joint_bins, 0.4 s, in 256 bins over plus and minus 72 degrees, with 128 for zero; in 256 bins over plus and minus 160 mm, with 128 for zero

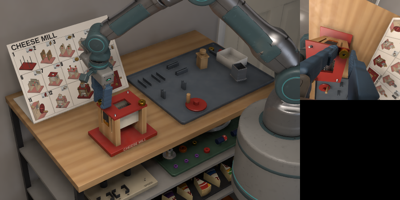R joints -45 41 89 -6 46 138, 488 434 154, 10 0 -99, 99 2 10, 34. Torso joints 269. Base. Camera -759 1073 1165, 67 -46 -59, -56 -83 1

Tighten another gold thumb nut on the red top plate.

129 128 128 136 125 64 97 128 128 128 128
